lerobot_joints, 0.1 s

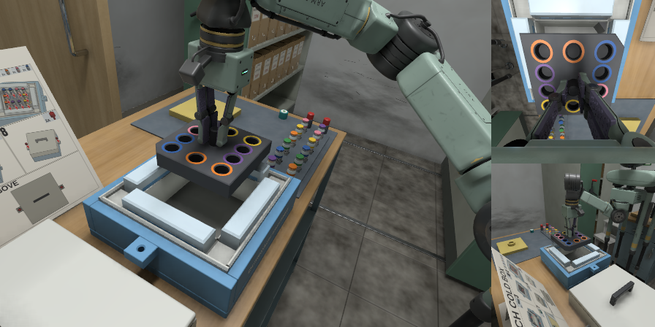R joints 43 114 -76 92 -66 103 -36, 716 66 994, 0 -1 -100, 100 0 0, 16. Torso joints 580. Base. Camera 488 452 1260, 31 -75 -58, -87 -47 13
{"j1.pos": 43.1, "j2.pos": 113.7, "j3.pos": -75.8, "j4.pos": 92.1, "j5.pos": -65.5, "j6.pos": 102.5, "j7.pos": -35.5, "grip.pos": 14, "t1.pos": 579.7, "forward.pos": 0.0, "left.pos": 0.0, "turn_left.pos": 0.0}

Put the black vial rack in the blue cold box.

{"j1.pos": 40.7, "j2.pos": 113.1, "j3.pos": -76.9, "j4.pos": 93.7, "j5.pos": -65.8, "j6.pos": 100.6, "j7.pos": -32.2, "grip.pos": 8, "t1.pos": 579.7, "forward.pos": 0.1, "left.pos": -0.1, "turn_left.pos": 0.0}
